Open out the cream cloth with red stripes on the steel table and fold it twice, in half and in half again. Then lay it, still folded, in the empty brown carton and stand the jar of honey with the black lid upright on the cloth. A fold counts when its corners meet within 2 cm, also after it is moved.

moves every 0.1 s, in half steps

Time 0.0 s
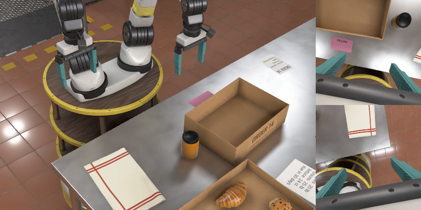C542 R437738548500600500424500435110e410680631 L536756590500600500424500435110e504682672

R500500503500500500470 L500498503
R510522490
R528558471500502500500
R541582459500504500500 L499500501
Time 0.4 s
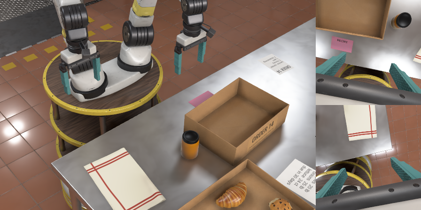C542 R441747543500600501424500435100e411680627 L536756590500600500424500435110e504682672

R544586456499506499500
R542584457499506499500
R544586459
R545586458497504500500
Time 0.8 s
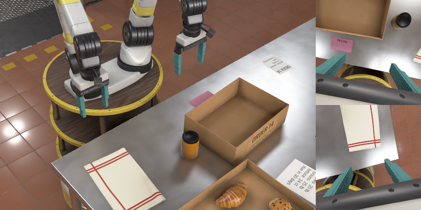C542 R451766533500600501421500438080e416681615 L536756590500600500424500435110e504682672

R544586456497504500500
R542584457499504499500
R542584457499504499500
R544584456499504499500
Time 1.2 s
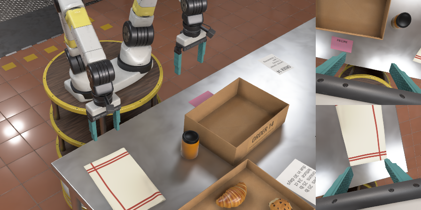C542 R461785523500600501419500441080e423685600 L536756590500600500424500435110e504682672

R544586456499504499500
R542586457497504500500
R542584457497504500500
R541584459499504499500
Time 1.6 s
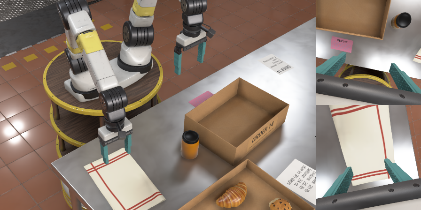C542 R470804514500600500418500443080e432694584 L536756590500600500424500435110e504682672

R538586462499506499500
R528578471
R515566486
R504548499
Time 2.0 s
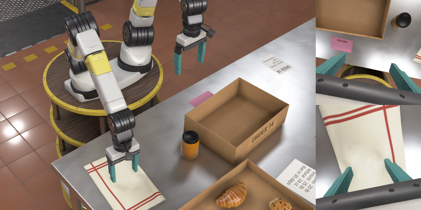C542 R475821508500600500416500445080e439703573 L536756590500600500424500435110e504682673

R500534503
R499522501
R499516501
R500508503
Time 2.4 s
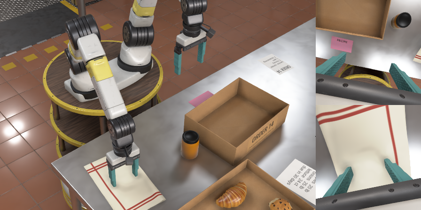C542 R475825508500600500416500445080e440705570 L536756590500600500424500435110e504682673

hold
hold
R501504518500482500500
R500504535500466500500
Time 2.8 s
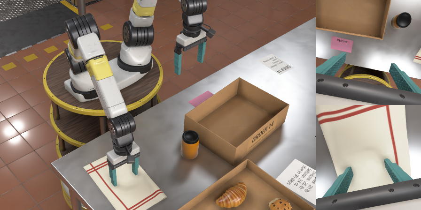C542 R476825509500600499419500441080e440704571 L536756590500600500424500435110e504682672

R500504544501460501500
R501504545501460501500
R501504545500458500500
R501504545500458500500
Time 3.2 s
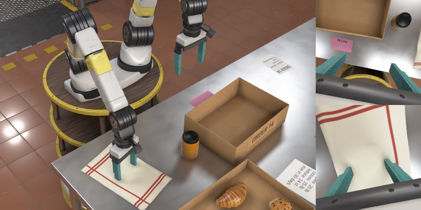C542 R476825519500600499443500418080e437701574 L536756590500600500424500435110e504682672

R500504544500460500500
R500504544501460501500
R499504545501458501500
R500504544500458500500
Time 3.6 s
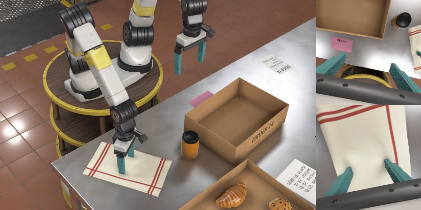C542 R476825527500600500471500404080e435698577 L536756590500600500424500435110e504682672

R500504544500458500500
R501504542501462501500
R499504528500476500500
hold
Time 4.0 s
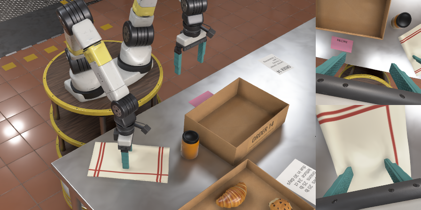C542 R477825533501600500492500400080e433696580 L536756590500600500424500435110e504682672

hold
R498504504
R497498503 L497502497500498500460
R486468494 L484516468500490500460
R469440482499500501500 L469532435500480500460
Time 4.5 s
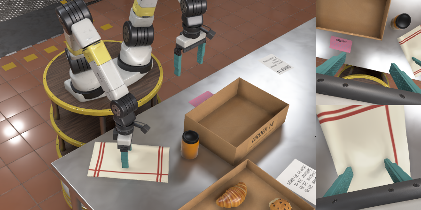C542 R476825534500600500492500400080e431695581 L535757589500600500425500433110e504682670

R446450460 L461542421500476500500
R427478445499500501500 L460542420497474500469
R417492438497500500500 L462542418497474500500
R424494442 L461540421497474500500
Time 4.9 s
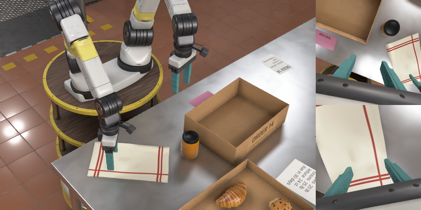C542 R461816522500600499492499400080e425694583 L526767569500600500441500419062e505687654

R452496466 L463540422497476500500
R483498491 L464540421497476500500
L464542421497474500500
L464542421499474501500
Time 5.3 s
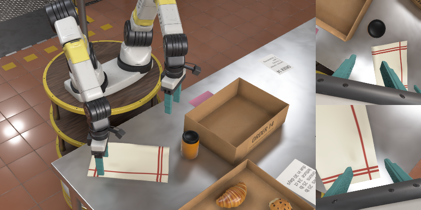C542 R455816517500600498492498400080e422695581 L518776551500600499458499409062e503694638

L464540421499476501500
L464540421497476500500
R500498503 L463540422497474500500
L464542424497474500500
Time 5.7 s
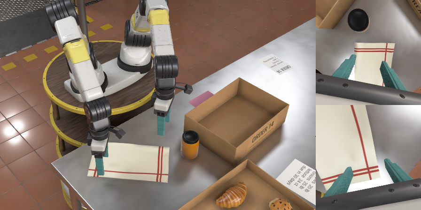C542 R455816517500600498492498400080e422695582 L511784535500600499473499404062e499705621

L467550427497474500500
L470558433497476500500
L476572448497486500500
L483584464
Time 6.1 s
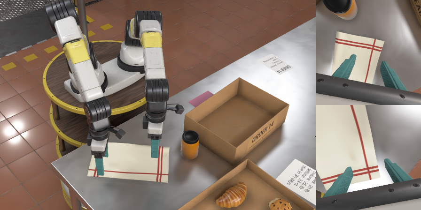C542 R455816517500600498492498400080e422695582 L503799518500600498492498400062e495720607

L489590477
L493586487
L496554496
L499518501
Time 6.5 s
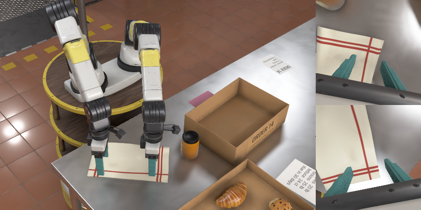C542 R455816517500600498492498400080e422695582 L502816514500600498492498400062e494728601

hold
hold
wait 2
R501498504 L501496504
R501496504
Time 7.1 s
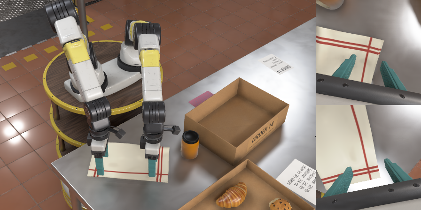C542 R455816517500600498492498400080e422695582 L502816514500600498492498400062e494728602

R501496504 L501496504
hold
hold
hold
R500510503499500501482 L500508503
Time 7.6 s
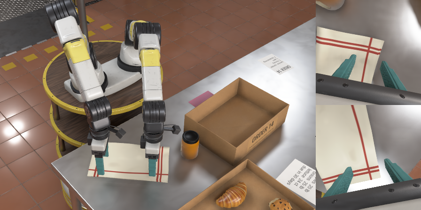C542 R455816517500600498492498400080e422695582 L502816514500600497492497400062e494728602

R500520503 L499520501
R500524503500502500500 L500526500
R500524503 L500524500500502500500
R500524503 L500524503
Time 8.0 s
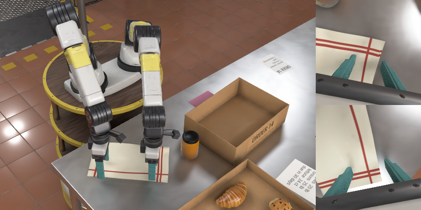C542 R455821517500600498491498400080e423696579 L502821513500600498491498400062e494730600

R501522504 L500522503
R501516504 L501516501
R500512503 L500512503
L500506503
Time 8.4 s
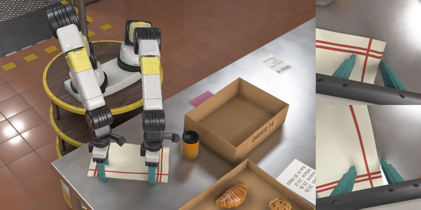C542 R456825517500600498491498400062e424698577 L502825513500600498491498400062e495732600

hold
hold
R500502503500502500474 L500502503500500500474
hold
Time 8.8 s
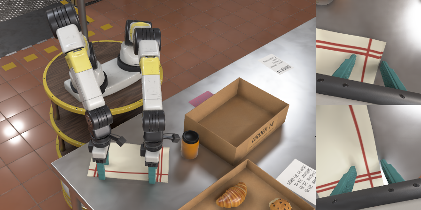C542 R455825518500600498491498400062e424698577 L502825513500600498491498400062e494732599

hold
hold
hold
hold
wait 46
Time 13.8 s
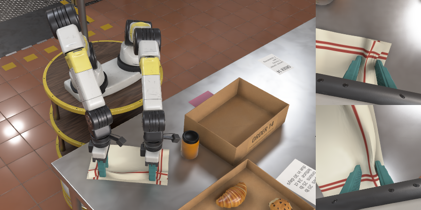C542 R456825518500600499491499400036e424698577 L502825513500600498491498400036e494732599

R500500503497500500490 L500502506499500501490
R500500506497500500490 L500500506499500501490
R500500506500500500490 L500500506500500500490
R500500506500500500490 L500500506500500500490
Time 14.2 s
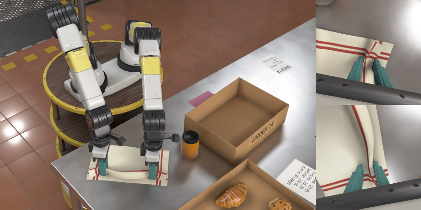C542 R456825518500600498491498400027e424698577 L502825514500600498491498400026e495732599

R500498503499500501490 L500500506500500500490
R501498504499500501490 L500498506500500500490
R501498504499500499490 L501498504499500499492
R498496504499500499492 L501498504497500500492
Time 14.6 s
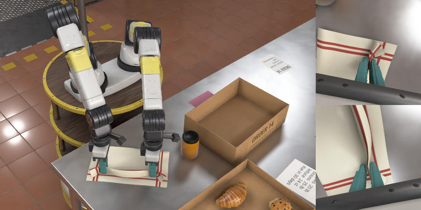C542 R456825518500600498491498400007e424698577 L502825514500600498491498400007e495731600

R498496504500500500494 L500496506499500501495
R501496504
R503496503500500500495 L500496503
R500496503
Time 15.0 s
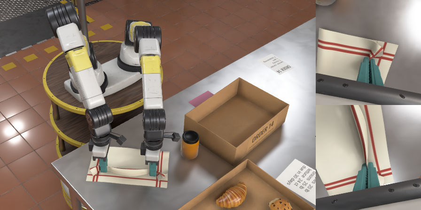C542 R456825519500600498491498400003e424697578 L502825514500600498491498400003e495730600

hold
hold
R498476504500498500500 L497476508501498499500
R494452508503496500500 L494450514
R493430512503494500500 L491430520503496500500
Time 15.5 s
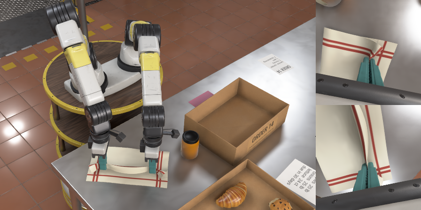C542 R455820519500600499492499400003e423695581 L501820515500600498492498400003e494728602

R491420514503494500500 L489420527503494500500
R487412518503492500500 L485412533503492500500
R484406521500490500500 L483406538503490500500
R481406523500488500500 L482406542500488500500
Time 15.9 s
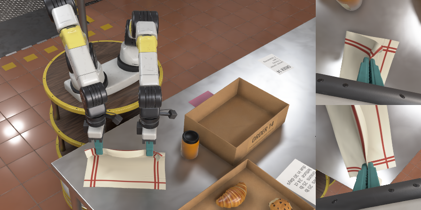C542 R452801522500600499498500400003e419689592 L498801521500600500498500400003e492717608

R479408525500488500500 L479408547500486500500
R478412526501486501500 L479412550500486500500
R478414529501484501500 L476414553501486501500
R476416530500484500500 L473416556501484501500
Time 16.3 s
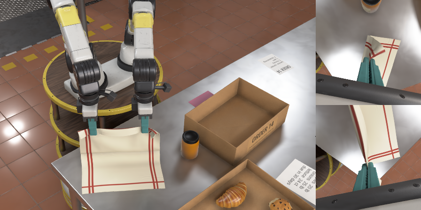C542 R447782527500600500509500400003e417684605 L493782532500600499508499400003e489704620

R473420533500484500500 L471418560501482499500
R472424534500482500500 L470422564501482499500
R473426536501480501500 L467426567500482500500
R473432539501480501500 L464432570500480500500
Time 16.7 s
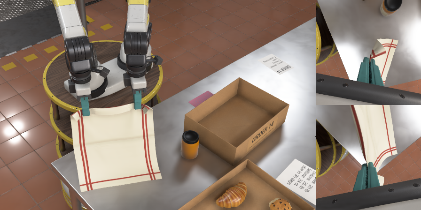C542 R442765534500600500522500403003e415681618 L486765545500600499522499402003e486694634

R469436540500478500500 L462438574500478500500
R469444543500478500500 L459444577501476501500
R469452546500476500500 L456450582501476501500
R469462549501476501500 L453462585501476499500
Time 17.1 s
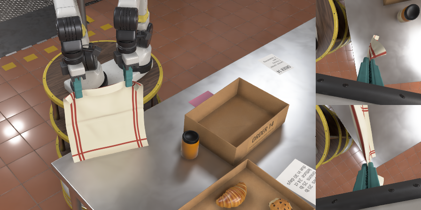C542 R435753543500600500539499408003e413679629 L477753561500600499539500408003e484686649

R467472550501474501500e503498547 L449472586501474499500
R469486551500474500500 L448486587501474501500
R469500551500474500500 L448500587501474501500
R471514551500474500500 L448514587500474500500
